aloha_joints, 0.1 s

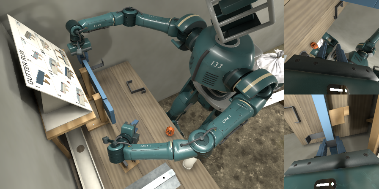R joints 93 51 -84 58 -93 98 -83, 557 -442 257, 1 0 -100, 100 0 1, 28. L joints 84 14 -96 43 -34 101 -13, 485 36 220, -65 -56 -52, -34 -41 85, 30. Torso joints 418. Base. Camera 667 425 1043, -29 -52 -80, -88 48 0
[1.459, 0.237, -1.668, 0.758, -0.595, 1.765, -0.227, 0.27, 1.616, 0.895, -1.463, 1.017, -1.623, 1.703, -1.454, 0.25, 0.418, 0.000, 0.000, 0.000]

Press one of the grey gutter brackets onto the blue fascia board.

[1.460, 0.236, -1.668, 0.756, -0.595, 1.766, -0.227, 0.27, 1.617, 0.896, -1.462, 1.019, -1.622, 1.705, -1.453, 0.00, 0.418, 0.000, 0.000, 0.000]
